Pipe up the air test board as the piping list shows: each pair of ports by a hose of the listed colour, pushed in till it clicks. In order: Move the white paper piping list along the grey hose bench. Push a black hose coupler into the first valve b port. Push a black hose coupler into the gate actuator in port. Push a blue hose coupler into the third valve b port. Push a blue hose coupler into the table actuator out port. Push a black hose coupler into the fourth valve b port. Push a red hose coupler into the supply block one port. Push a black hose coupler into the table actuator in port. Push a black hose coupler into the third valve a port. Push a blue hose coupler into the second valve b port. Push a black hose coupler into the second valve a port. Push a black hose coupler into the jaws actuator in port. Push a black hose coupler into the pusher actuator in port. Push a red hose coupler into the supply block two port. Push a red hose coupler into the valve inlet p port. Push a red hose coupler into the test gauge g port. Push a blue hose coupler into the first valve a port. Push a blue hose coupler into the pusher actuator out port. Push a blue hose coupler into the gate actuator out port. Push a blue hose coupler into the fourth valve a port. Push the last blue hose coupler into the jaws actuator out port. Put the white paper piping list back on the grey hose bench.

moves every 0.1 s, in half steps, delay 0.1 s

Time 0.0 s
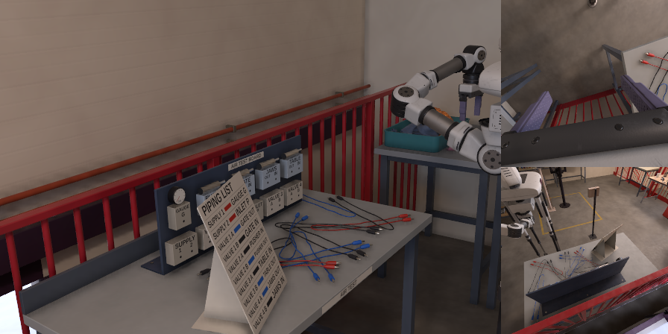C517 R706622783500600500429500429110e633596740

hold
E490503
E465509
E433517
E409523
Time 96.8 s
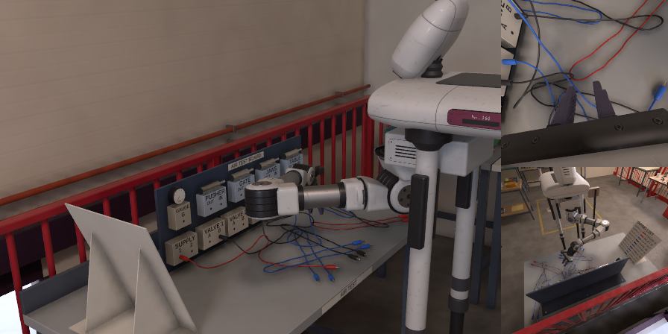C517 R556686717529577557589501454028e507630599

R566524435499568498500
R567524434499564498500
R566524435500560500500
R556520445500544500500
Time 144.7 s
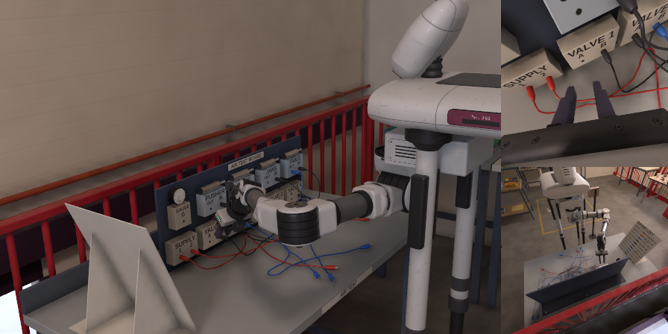C517 R477681670462576552582500558028e526627553

R608494555499548498500
R606500559502550499500
R604504560502552499500
R602508557500552500500
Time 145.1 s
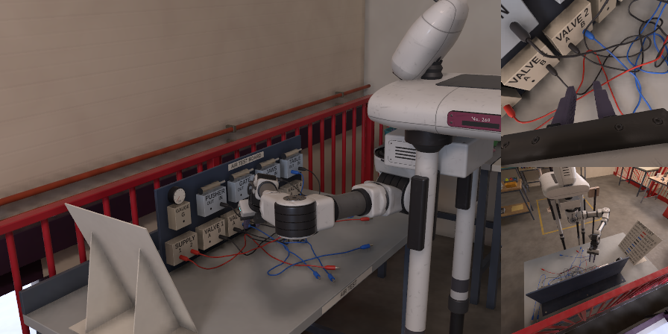C517 R501680682483577562597501526028e524624556

R600512558500552500500
R597514561500552497500
R591514560500552497500
R586514559500554500500
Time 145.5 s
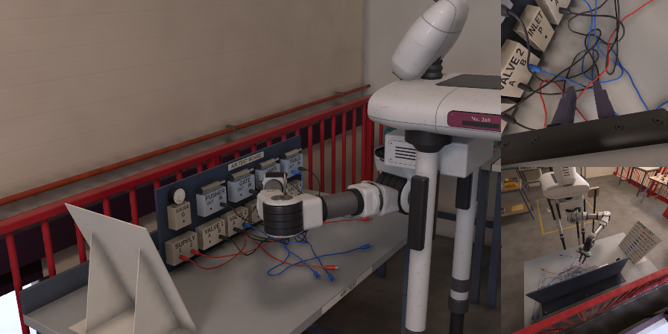C517 R522682694508577564599500487028e517628567

R586518562500554500500
R587520564500552500500
R590520564500550500500
R588518563500550500500
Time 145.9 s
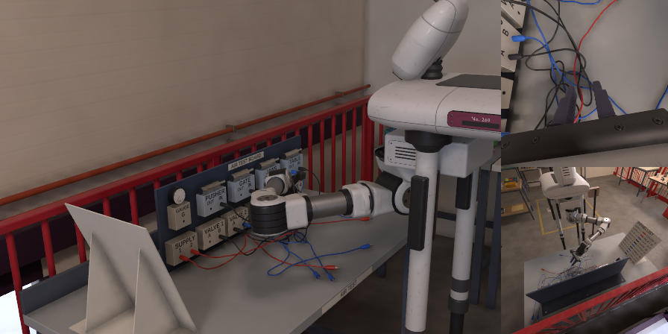C517 R541686708533577555586500449028e510634586

R588516563500550500500
R586516562500550500500
R586514562500548500500
R587512564500546500500
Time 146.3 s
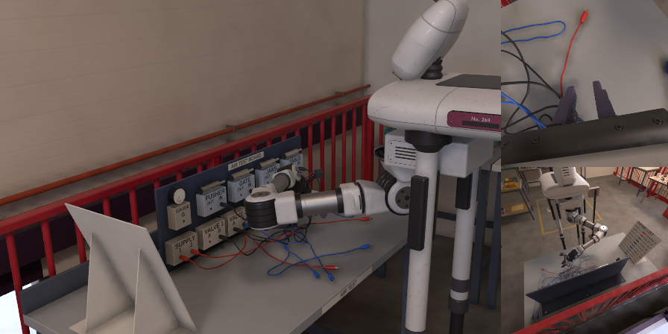C517 R561690722551577539561500420028e507640612

R587510564500544500500
R584510563502542499500
R582508565502538499500
R580508562500532500500
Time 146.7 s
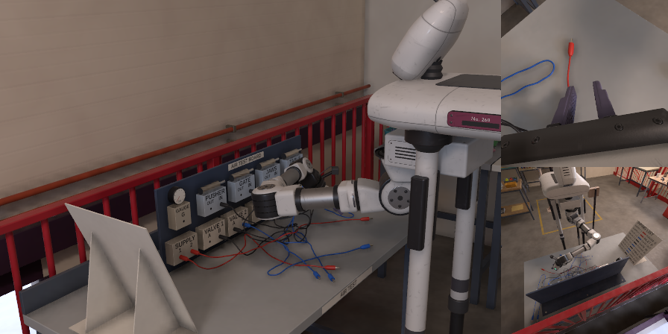C517 R579692736561577519530500405028e513645639

R564508551501522502500
R544506539501512502500
R522502521
R507500505500502500500
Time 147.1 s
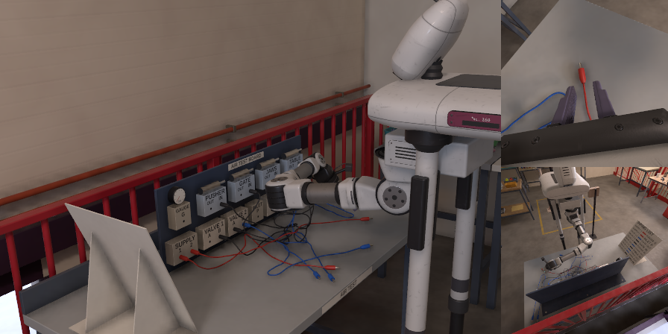C517 R593694747564577508512500401028e523646659

hold
R500500500
R503504500
R517524502500498500500
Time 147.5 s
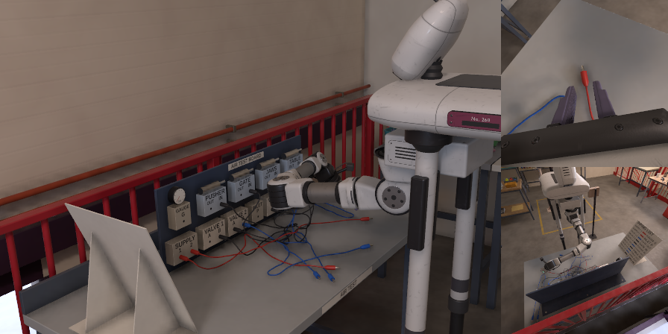C517 R594694748564577507511500401028e523646660

R531544503
R535550505
R529544505
R520532502
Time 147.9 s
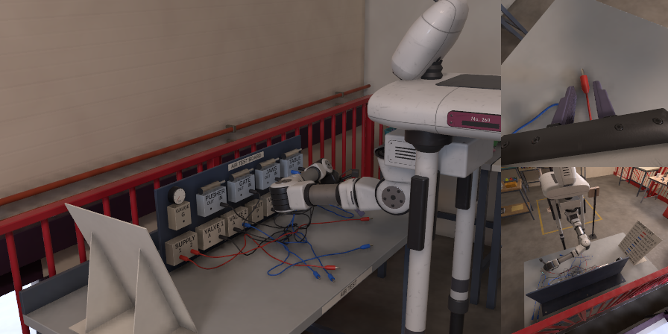C517 R600701749564577507512499401028e526650662

R511522501502498499472
R504512502
hold
hold
